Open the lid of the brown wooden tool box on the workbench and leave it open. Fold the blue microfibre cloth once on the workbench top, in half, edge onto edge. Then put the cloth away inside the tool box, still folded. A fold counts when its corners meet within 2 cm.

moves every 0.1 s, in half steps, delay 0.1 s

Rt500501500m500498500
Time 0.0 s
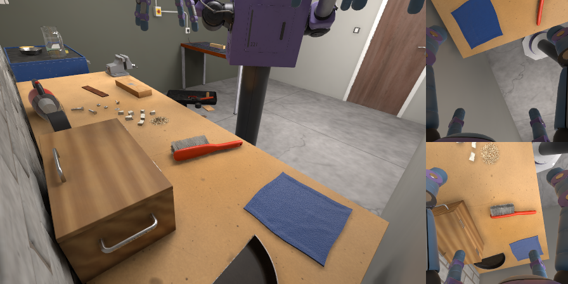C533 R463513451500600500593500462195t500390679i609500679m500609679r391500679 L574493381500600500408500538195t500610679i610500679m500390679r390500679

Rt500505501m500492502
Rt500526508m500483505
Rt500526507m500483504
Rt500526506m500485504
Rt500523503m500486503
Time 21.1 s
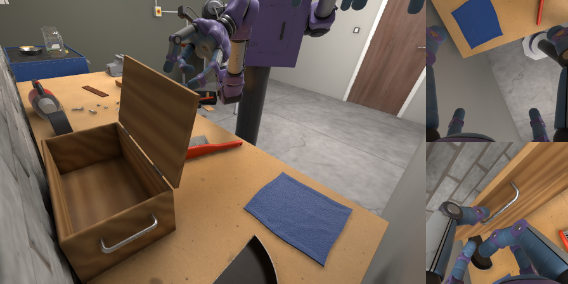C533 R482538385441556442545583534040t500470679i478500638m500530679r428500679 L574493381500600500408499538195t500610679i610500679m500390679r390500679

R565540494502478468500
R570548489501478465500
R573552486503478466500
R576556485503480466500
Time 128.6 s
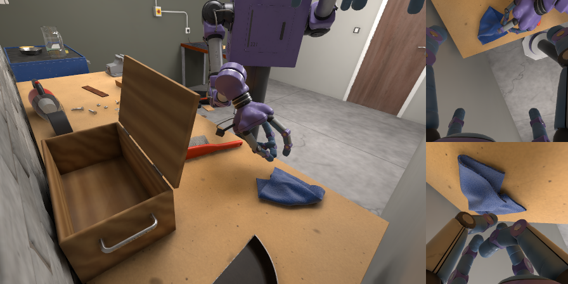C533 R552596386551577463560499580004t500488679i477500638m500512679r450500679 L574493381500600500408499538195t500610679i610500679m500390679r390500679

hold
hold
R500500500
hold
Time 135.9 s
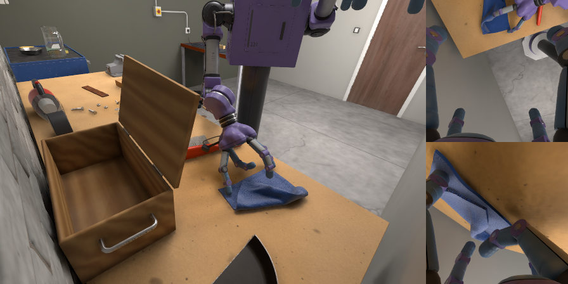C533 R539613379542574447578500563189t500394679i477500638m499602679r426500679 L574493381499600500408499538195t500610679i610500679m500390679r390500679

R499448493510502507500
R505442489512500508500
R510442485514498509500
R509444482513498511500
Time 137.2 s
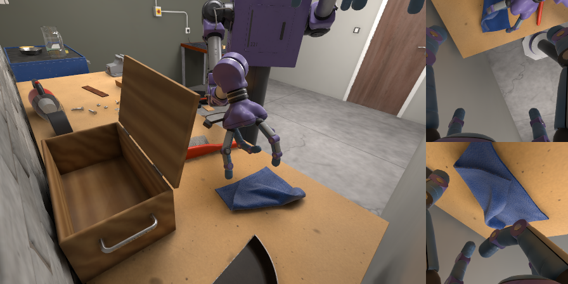C533 R538594375533585458579500562184t500397680i477500638m500601680r427500679 L574493381500600500408500538195t500610679i610500679m500390679r390500679

Rt500514504m500483502
Rt500513504m500483501
Rt500515503m500483501
Rt500518502m500483500
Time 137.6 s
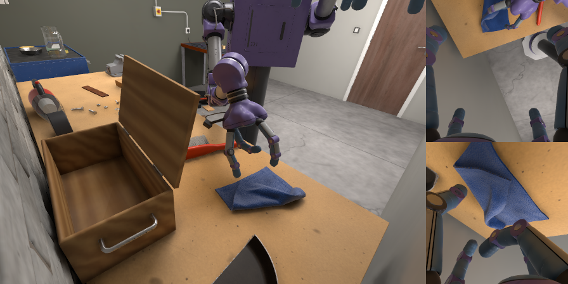C533 R538594375533585458579500562134t500425686i477500638m500578683r432500679 L574493381500600500408500538195t500610679i610500679m500390679r390500679

Rt500520500m500483499
Rt500520499m500483498
Rt500520499m500485498
Rt500519498m500489497
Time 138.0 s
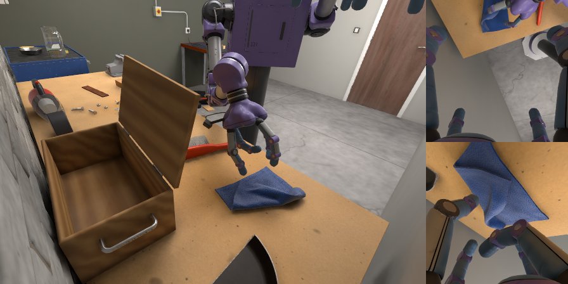C533 R538594375533585458579500562089t500449688i477500638m500558683r432500679 L574493381500600500408500538195t500610679i610500679m500390679r390500679

Rt500519497m500492497
Rt500520495
R506502496t500520494
R518504491499496497500t500517494
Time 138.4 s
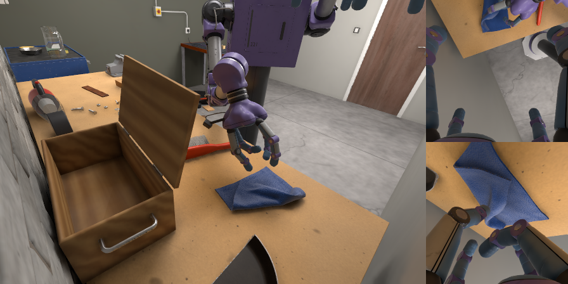C533 R538594375533585458579500562053t500473685i477500638m500546680r432500679 L574493381500600500408500538195t500610679i610500679m500390679r390500679

R533508482495490496500
R548512474492486494500
R563516466491484491500
R576518461489480490500
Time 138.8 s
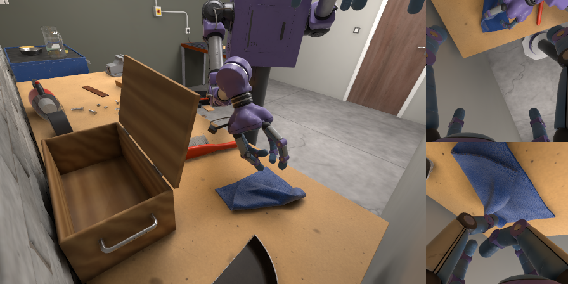C533 R545595371538583458574500567036t500490679i477500638m500546679r432500679 L574493381500600500408500538195t500610679i610500679m500390679r390500679

R576518461489480490500
R570516465489482490500
R556514471493486492500
R542508478495490493500
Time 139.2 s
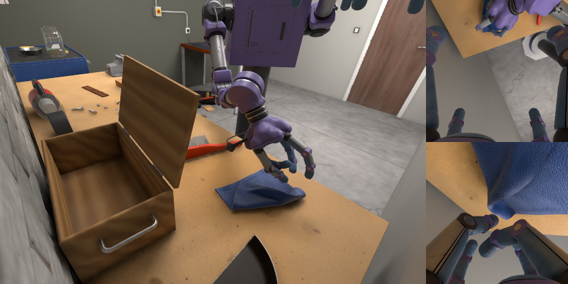C533 R561599363549577460564500577036t500490679i477500638m500546679r432500679 L574493381500600500408500538195t500610679i610500679m500390679r390500679

R524504487495494496500
R510502494
hold
hold
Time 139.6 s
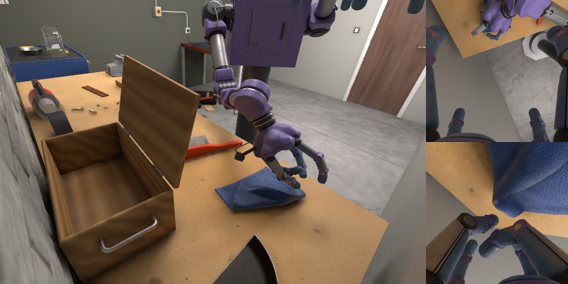C533 R567600360553575460560500580036t500490679i477500638m500546679r432500679 L574493381500600500408500539195t500610679i610500679m500390679r390500679

hold
R502510501501500498500
R503522499
R502534496504500497500
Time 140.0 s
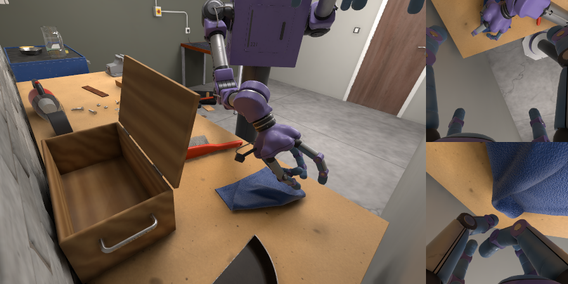C533 R567602360554574460560499580036t500490679i477500638m500546679r432500679 L574493381500600500408500538195t500610679i610500679m500390679r390500679

R502538496504500497500
R501534498504500497500
R502528501
R500524500
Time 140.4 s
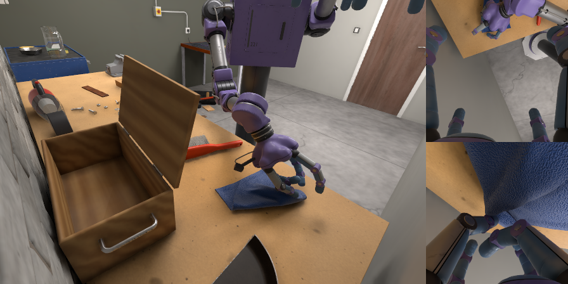C533 R568609360555574462560496580036t500490679i477500638m500546679r432500679 L574493381500600500408500538195t500610679i610500679m500390679r390500679

R500522500
R500514500
hold
hold
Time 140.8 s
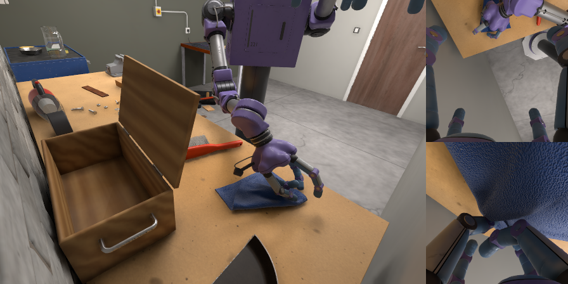C533 R568613360555574462560496580035t500491678i477500638m500546679r432500679 L574493381500600500408500538195t500610679i610500679m500390679r390500679

hold
Rm500493501
hold
Rm500493501
Rm500493501
Rm500493501
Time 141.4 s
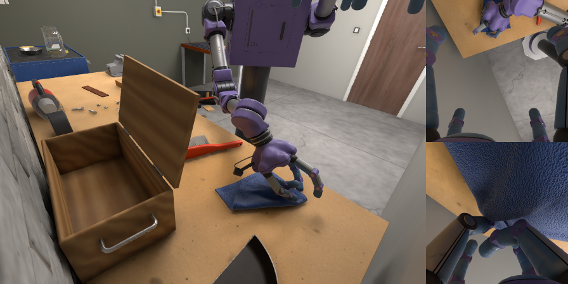C533 R568613360555574462560496580029t500491678i477500638m500539680r432500679 L574493381500600500408500538195t500610679i610500679m500390679r390500679

Rm500493501
Rm500493501
Rm500493500
Rm500492499
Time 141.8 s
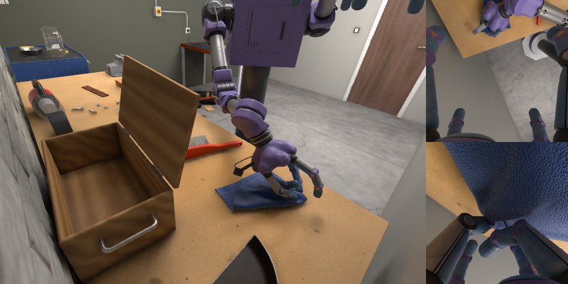C533 R568613360555574462560496580022t500491678i477500638m500532682r432500679 L574493381500600500408500538195t500610679i610500679m500390679r390500679

Rm500490498
Rm500490498
Rm500490497
Rm500489496
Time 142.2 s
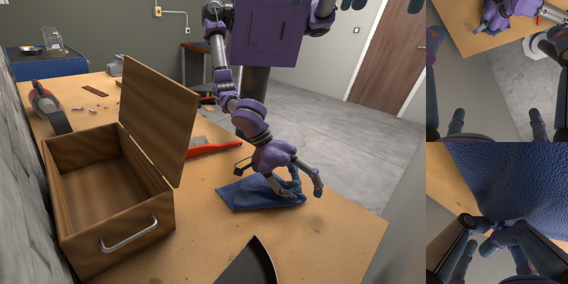C533 R568613360555574462560496580012t500490678i477500638m500522681r432500679 L574493381500600500408500538195t500610679i610500679m500390679r390500679

Rm500489495
Rm500489495
Rm500489495
Rm500489495
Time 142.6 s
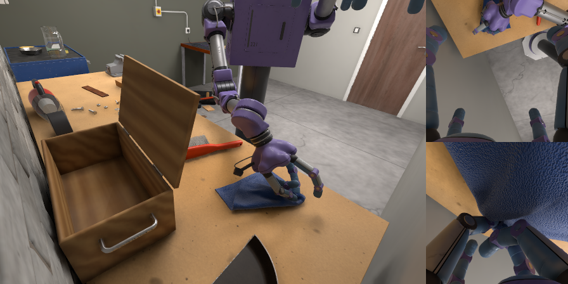C533 R568613360555574462560496580003t500490679i477500638m500513678r432500679 L574493381500600500408500538195t500610679i610500679m500390679r390500679

Rm500489495
hold
hold
Rm500490494
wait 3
R498490504497500501500
R497478510496500503500
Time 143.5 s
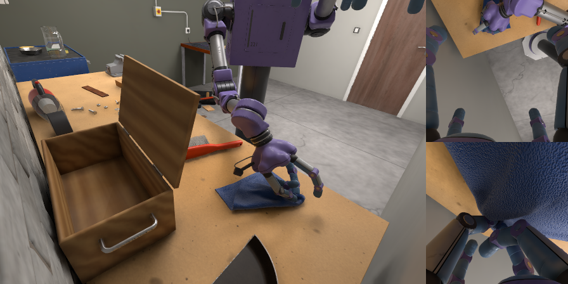C533 R568612360555574462560496580003t500489679i477500638m500511678r432500679 L574493381500600500408500538195t500610679i610500679m500390679r390500679

R495470520496500503500
R491466529496500503500
R484470539
R478476547
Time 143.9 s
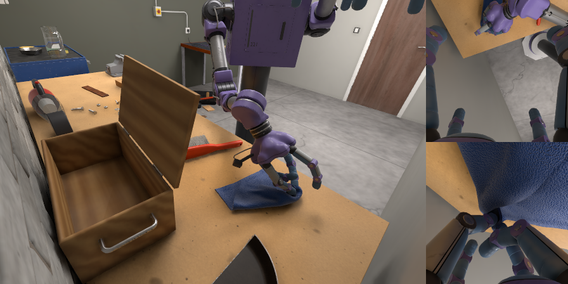C533 R566607364554574460560500580002t500487680i477500638m500510677r432500679 L574493381500600500408499538195t500610679i610500679m500390679r390500679

R474488550
R473496551
R473506551
R474510550
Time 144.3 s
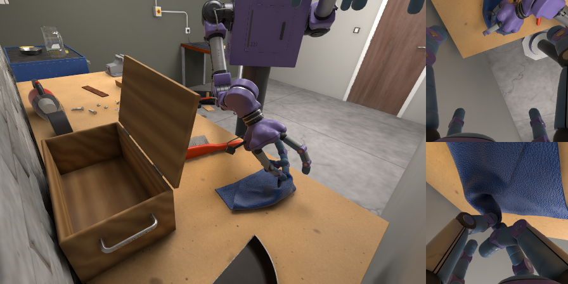C533 R561604374553574459560501580002t500487680i477500638m500510677r432500679 L574493381499600500408499538195t500610679i610500679m500390679r390500679

R476516546
R477518542
R481518535
R485514526
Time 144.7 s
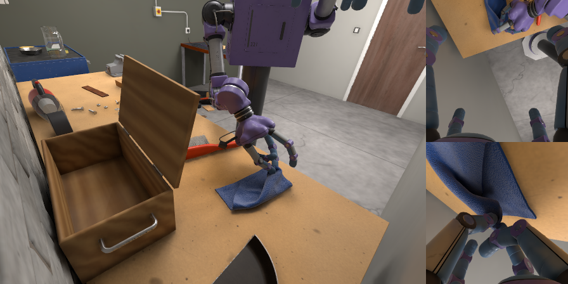C533 R556606384553574459560500580002t500487680i477500638m500510677r432500679 L574493381499600500408499538195t500610679i610500679m500390679r390500679

hold
R496502503
hold
R500500500
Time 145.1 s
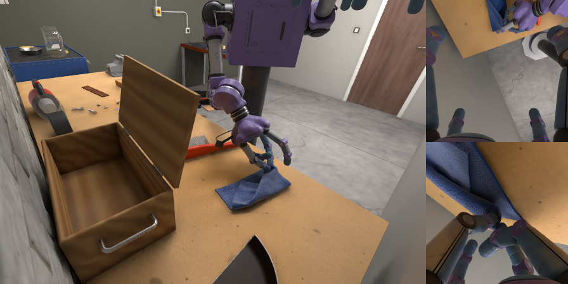C533 R554608387553574460560500580002t500487680i477500638m500510677r432500679 L574493381500600500408499538195t500610679i610500679m500390679r390500679

hold
R497502501
R491506500
R487508500
R485510499
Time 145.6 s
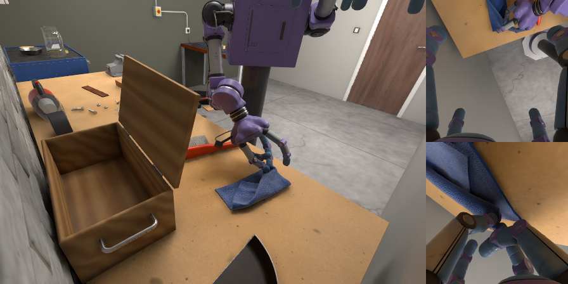C533 R553609387553574460560500580002t500487680i477500638m500510677r432500679 L574493381500600500408500538195t500610679i610500679m500390679r390500679

R487508500
hold
hold
hold
